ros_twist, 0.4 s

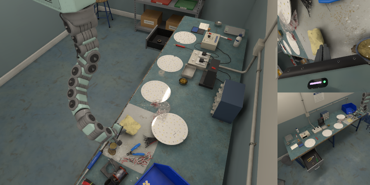R 392 -80 794, 0 65 -76, 1 -76 -65, 2. Base. Camera 847 -532 1939, -38 53 -76, 81 58 0

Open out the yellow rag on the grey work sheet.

twist: {linear: {x: 0.000, y: -0.005, z: -0.015}, angular: {x: 0.00, y: 0.00, z: 0.00}}
gripper: {position: 0.000}
cmd_vel: {linear: {x: 0.000, y: 0.000}, angular: {z: 0.000}}
